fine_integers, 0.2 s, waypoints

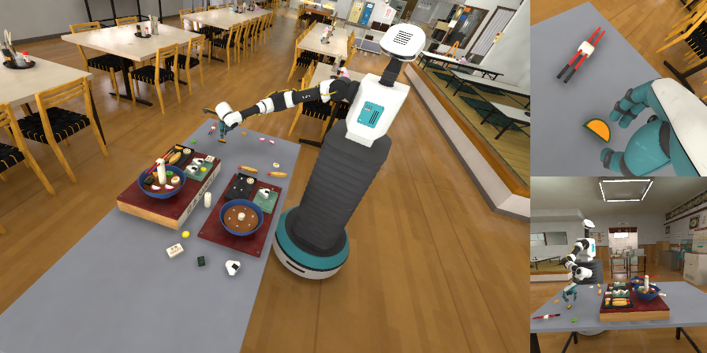R 231 -702 823, 4 2 -100, -91 -42 -4, 33, tips 15 23 124, 23 71 125, 6 70 125, -10 40 66, -22 39 59. Base. Camera 1259 35 1602, -71 -29 -64, -50 85 17
23084,-70233,82334,-26152,16794,-370,3301,1489,2253,12440,2343,7061,12539,623,7047,12528,-1018,3992,6576,-2153,3919,5939,0,0,0

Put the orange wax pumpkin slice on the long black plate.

21562,-71591,81934,-25244,18243,-292,3323,1532,2275,12442,2339,7051,12538,627,7090,12521,-1020,3991,6585,-2128,3930,5938,-11,-2,0
